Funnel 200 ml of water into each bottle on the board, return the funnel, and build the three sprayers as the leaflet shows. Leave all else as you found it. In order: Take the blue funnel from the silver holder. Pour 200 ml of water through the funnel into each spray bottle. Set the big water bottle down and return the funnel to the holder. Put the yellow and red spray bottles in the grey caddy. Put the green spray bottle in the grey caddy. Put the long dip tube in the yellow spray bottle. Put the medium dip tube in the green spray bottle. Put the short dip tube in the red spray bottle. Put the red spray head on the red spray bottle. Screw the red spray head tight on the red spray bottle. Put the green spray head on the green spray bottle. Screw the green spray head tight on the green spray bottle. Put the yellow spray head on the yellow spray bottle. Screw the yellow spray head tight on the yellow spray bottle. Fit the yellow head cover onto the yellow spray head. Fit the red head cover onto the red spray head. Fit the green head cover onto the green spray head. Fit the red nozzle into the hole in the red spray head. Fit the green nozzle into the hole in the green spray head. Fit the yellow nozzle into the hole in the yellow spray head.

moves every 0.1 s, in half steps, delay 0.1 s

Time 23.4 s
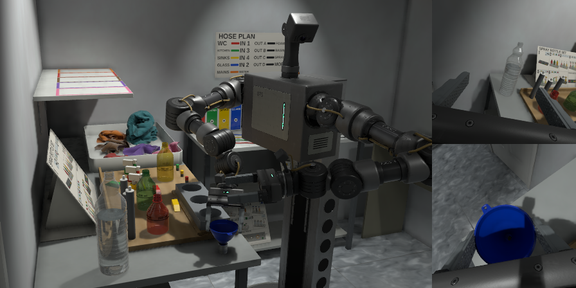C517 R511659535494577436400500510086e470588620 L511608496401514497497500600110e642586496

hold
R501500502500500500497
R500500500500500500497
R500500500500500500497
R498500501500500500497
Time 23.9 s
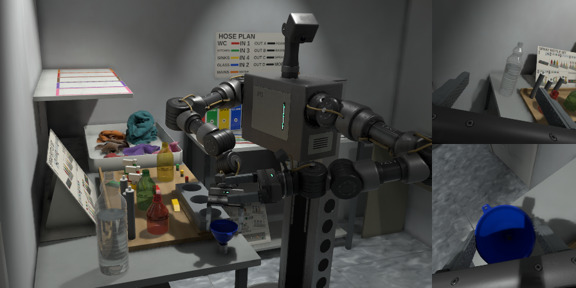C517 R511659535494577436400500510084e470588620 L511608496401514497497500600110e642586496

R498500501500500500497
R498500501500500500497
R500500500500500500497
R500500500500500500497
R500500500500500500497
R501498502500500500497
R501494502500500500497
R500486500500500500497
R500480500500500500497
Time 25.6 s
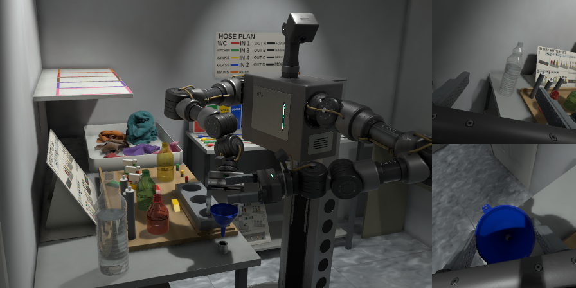C517 R511644535494577436400500510083e469577620 L511609496401514497497500600110e642587496

R472438512500500500497 L474516511501498502500
R467438514 L462520513499496503500
R462442518 L453526517499496504500
R459450521500498500500 L446530521499494504500
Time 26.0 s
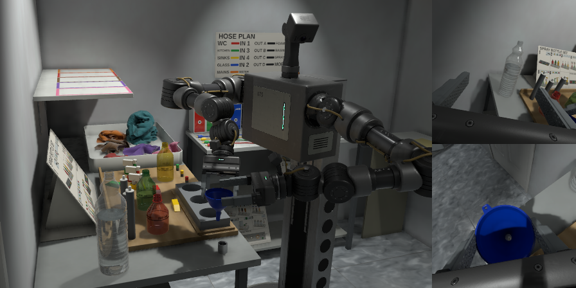C517 R506632537494577436400500510083e466569623 L506612498401513496496500600110e638595495

R453462523 L443534524499494504500e443578505
R447472525500496500500 L440532523499494504500
R444484526500496500500 L440534521499494504500
R441494525500496500500 L440536521
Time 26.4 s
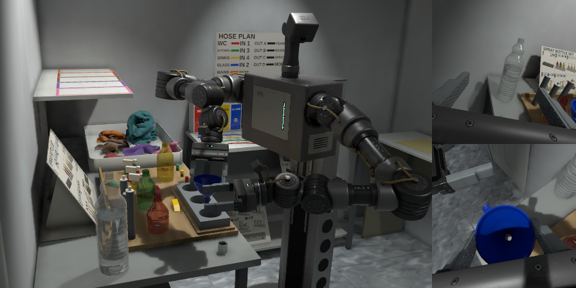C517 R497624542494577436400500508083e459563631 L495618502401509492492501600110e626611496

R439496526500496500500 L441538519499494504500
R437496526500494500500 L441536519499494504500
R439494526 L442536521499494504500
R438494524500496500500 L442532523499494504500
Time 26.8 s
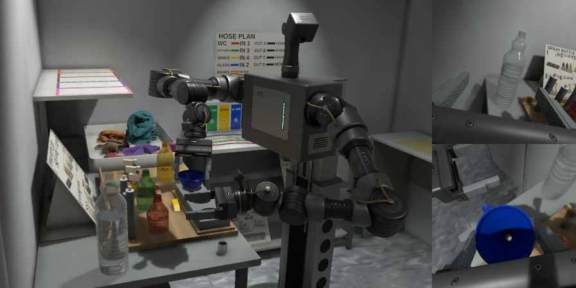C517 R483622547497577436400500504083e450565644 L481626506401506488488501599110e611629502

R438494524500496500500 L444534522501494504500
R437494525500494500500e476498551 L442534521501494504500
R439494526500494500500e477496550 L441534519499494504500
R442494527 L443532520499494504500
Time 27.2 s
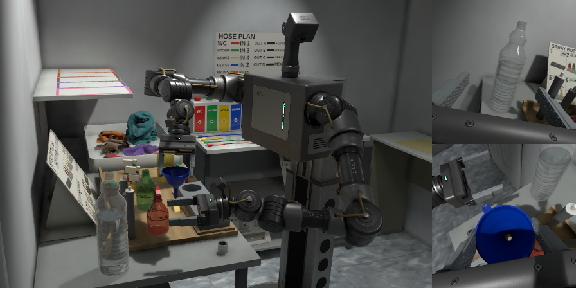C517 R472621552499577436400500502083e446565652 L470632510401504485485500599110e601637508

R452496526500496500500 L452528519
R459496521 L458524519499496503500
R469494515500498500500 L468518511
R478496510500498500500 L479512507501498502500
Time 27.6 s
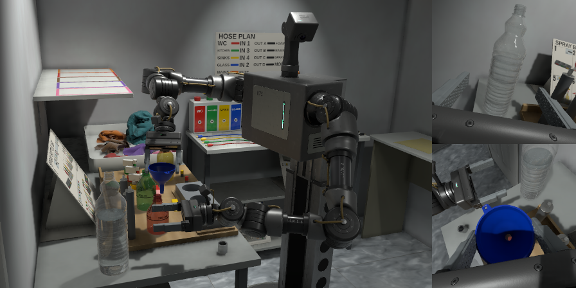C517 R460620557501577436400500498083e442565661 L459639514402501481482500598110e589645517

R489498506 L488504502501498502500
R496500501 L496502501
hold
R500500500500500500497
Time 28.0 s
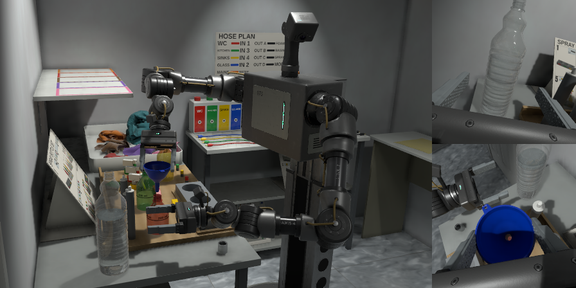C517 R458620558501577436400500498083e442565662 L457640515402500480480500598110e587646518

R500500500500500500497
R500500500500500500497
R500498500500500500497
R501498502500500500497
hold
R500500500500500500497
R500500500500500500497
